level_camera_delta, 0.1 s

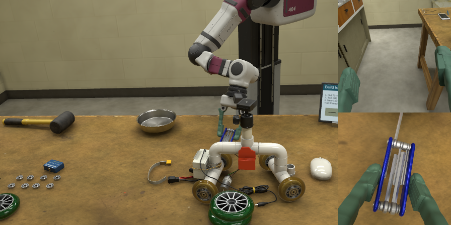R 136 613 1118, -28 87 -41, -92 -11 38, 36. L 1056 441 1562, -16 22 -96, -97 -21 11, 100. Camera 669, -4 42 91, 100 9 0

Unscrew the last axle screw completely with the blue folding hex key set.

R503499499507500517464 L500500500500500500500
